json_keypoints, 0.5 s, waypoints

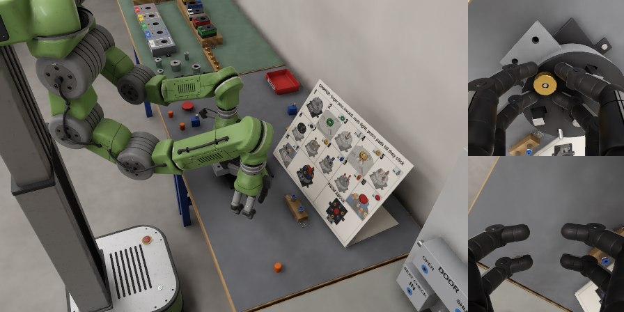R 425 -399 123, 0 0 -100, 76 65 0, 29, tips 18 -23 130, 18 23 131, -18 23 131, -18 -23 130. L 451 -150 100, 0 0 -100, 72 69 0, 17, tips 18 16 146, 18 -17 147, -18 -16 147, -18 16 146. Base. Camera 135 -1057 1012, 25 67 -70, 94 -35 -1
{"right": {"points": [425.0, -399.2, 243.1, 406.0, -415.1, 123.1, 443.4, -383.1, 123.0], "thumb": [18.5, -22.6, 130.4], "index": [18.4, 22.6, 130.9], "middle": [-18.4, 22.7, 130.8], "ring": [-18.4, -22.5, 130.4]}, "left": {"points": [450.1, -149.9, 219.6, 464.0, -137.5, 99.6, 437.3, -163.1, 99.6], "thumb": [18.3, 16.5, 146.3], "index": [18.4, -16.5, 146.7], "middle": [-18.4, -16.4, 146.9], "ring": [-18.4, 16.0, 146.2]}, "base": [0.0, 0.0, 0.000]}

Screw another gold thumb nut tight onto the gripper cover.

{"right": {"points": [425.1, -398.8, 243.2, 406.2, -414.7, 123.3, 443.4, -382.8, 123.2], "thumb": [18.5, -23.0, 130.7], "index": [18.4, 23.0, 131.3], "middle": [-18.4, 22.9, 130.0], "ring": [-18.4, -22.2, 130.7]}, "left": {"points": [451.7, -150.2, 219.0, 447.6, -132.0, 98.9, 456.1, -168.6, 99.0], "thumb": [18.4, 16.7, 146.5], "index": [18.4, -17.1, 146.8], "middle": [-18.4, -16.3, 146.5], "ring": [-18.4, 16.8, 147.0]}, "base": [-0.2, 0.0, 0.000]}
